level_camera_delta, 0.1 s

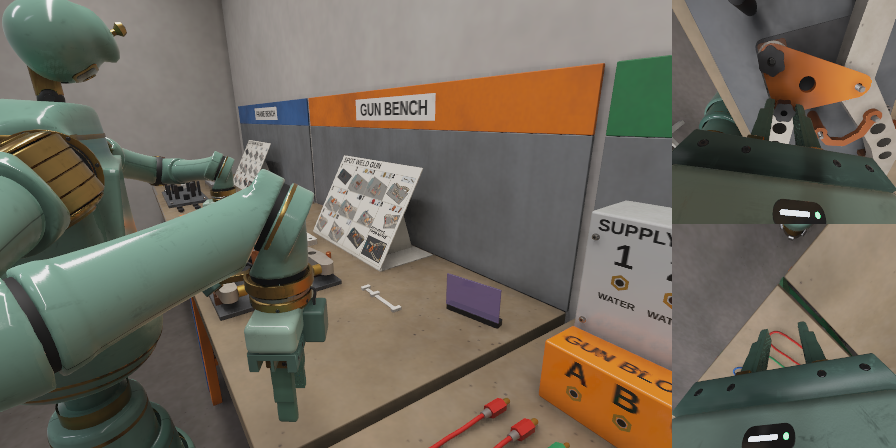R -68 306 341, 0 100 0, 9 0 100, 39. L -322 348 993, 0 100 0, 100 0 6, 27. Base. Camera 1287, -2 30 95, 100 6 0

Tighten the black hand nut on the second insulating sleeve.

R500500500 L499500500500560500473 B500500500
